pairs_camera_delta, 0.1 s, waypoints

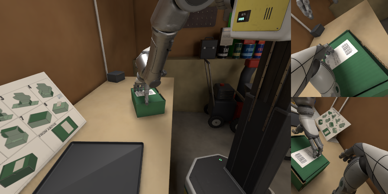R 11 -195 921, -13 93 33, -86 6 -51, 104, tips 9 -10 133, 25 113 135, 6 112 135, -11 113 131. L -8 11 773, 2 92 39, 27 37 -89, 104, tips 6 39 115, 25 -143 111, 6 -145 110, -15 -143 112. Camera 1263, -4 -90 -43

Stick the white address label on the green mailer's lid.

R: position x=+0 y=+0 z=+0 grip=-1 thumb thumb_x=+0 thumb_y=+0 thumb_z=+0 index index_x=+0 index_y=-1 index_z=+0 middle middle_x=+0 middle_y=+0 middle_z=+0 ring ring_x=+0 ring_y=+0 ring_z=+0 | L: position x=+3 y=+4 z=+3 rotation rx=-1.9 ry=+0.8 rz=-1.1 grip=-1 thumb thumb_x=+0 thumb_y=+0 thumb_z=+1 index index_x=+0 index_y=-1 index_z=+0 middle middle_x=+0 middle_y=+1 middle_z=+1 ring ring_x=+0 ring_y=+2 ring_z=+1
